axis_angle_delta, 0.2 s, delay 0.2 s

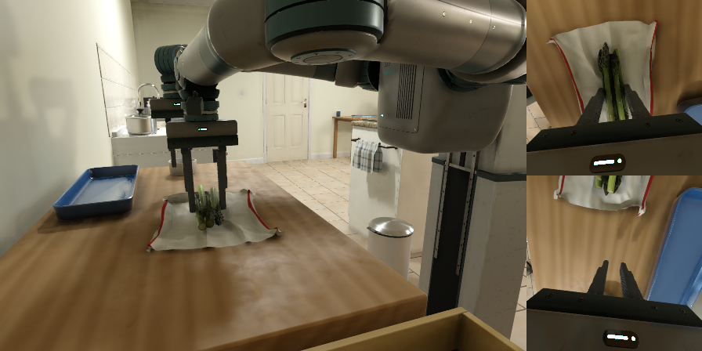R 673 -103 70, 0 0 -100, 98 20 0, 28. L 591 138 29, -1 0 -100, 99 12 -1, 48. Base. Camera 539 742 235, -10 -96 -24, -99 11 -2

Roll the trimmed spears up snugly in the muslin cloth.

right position: 0.0 0.0 0.0
left position: -0.2 0.6 1.2; rotation: 0.07 -0.10 0.99 2.3; gripper: 4.6
